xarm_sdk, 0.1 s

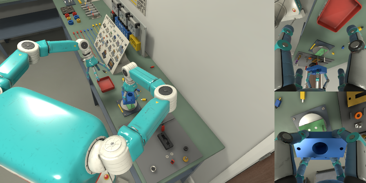R 504 -120 151, 0 0 -100, -97 22 0, 64, tips 0 -40 122, 40 0 122, 0 38 122, -38 0 122. L 568 137 168, -8 -44 -90, 81 49 -32, 126, tips 0 73 123, 73 0 123, 0 -73 123, -73 0 123. Base. Camera -145 -409 1057, 59 22 -77, 39 -92 3
right.set_servo_cartesian([504.1, -120.0, 150.9, -179.9, 0.0, -102.9])
right.set_gripper_position(434)
right.move_thumb(0.0, -39.7, 122.5)
right.move_index(39.8, 0.0, 122.5)
right.move_middle(0.0, 38.1, 122.1)
right.move_ring(-38.3, 0.0, 122.2)
left.set_servo_cartesian([567.6, 137.2, 167.8, -160.6, 18.2, 127.6])
left.set_gripper_position(850)
left.move_thumb(0.0, 72.7, 123.1)
left.move_index(72.8, 0.0, 123.1)
left.move_middle(0.0, -72.8, 123.1)
left.move_ring(-72.8, 0.0, 123.1)
base.move(0.0, 0.0, 0.0)

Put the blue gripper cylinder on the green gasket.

right.set_servo_cartesian([516.8, -104.7, 148.4, -179.7, 0.4, -88.9])
right.set_gripper_position(334)
right.move_thumb(0.0, -19.1, 116.5)
right.move_index(8.8, -1.0, 112.5)
right.move_middle(1.0, 10.1, 113.1)
right.move_ring(-10.3, -1.0, 113.2)
left.set_servo_cartesian([567.1, 136.8, 167.7, -160.6, 18.2, 127.6])
